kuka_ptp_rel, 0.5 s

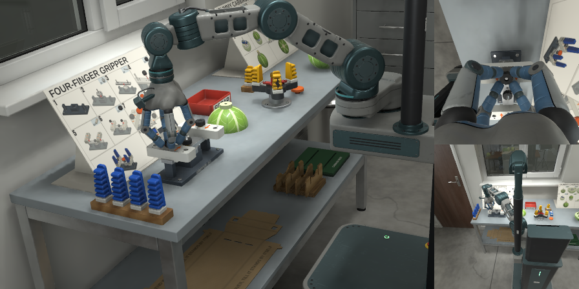R joints -82 40 48 52 0 80 90, 459 505 108, 0 0 -100, 67 -74 0, 24, tips 0 -22 154, 22 0 156, 0 21 156, -22 0 156. Torso joints 461. Base. Camera -386 1677 706, 47 -79 -40, -87 -48 -9

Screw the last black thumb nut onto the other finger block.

PTP_REL {A1 0.36, A2 -0.52, A3 -0.34, A4 0.34, A5 0.20, A6 -0.12, A7 -17.85}
GRIP(5.1)
SET_thumb({thumb_x 0.0, thumb_y 21.8, thumb_z -12.0})
SET_index({index_x -36.3, index_y 0.0, index_z -26.8})
SET_middle({middle_x 0.0, middle_y -32.8, middle_z -24.6})
SET_ring({ring_x 36.1, ring_y 0.0, ring_z -26.9})
SET_torso({t1 -0.8})
